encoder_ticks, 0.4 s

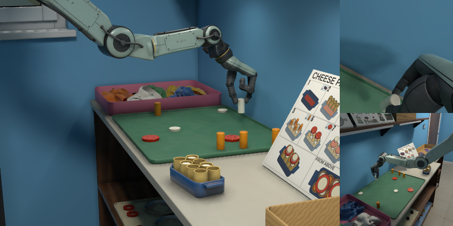R joints 16 42 54 -13 -61 21, 811 -225 98, 0 0 -100, 83 -56 0, 10, tips 19 34 148, 21 73 150, 8 54 76, -13 51 68. Torso joints 755. Base. Camera -686 -1455 501, 66 71 -23, 73 -68 -2
2225,2521,2664,1904,1358,2290,10,19,34,148,21,73,150,8,54,76,-13,51,68,755,0,0,2048

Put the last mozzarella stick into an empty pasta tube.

2253,2475,2827,1923,1246,2252,0,21,45,146,23,64,147,8,54,76,-13,51,67,755,0,0,2048
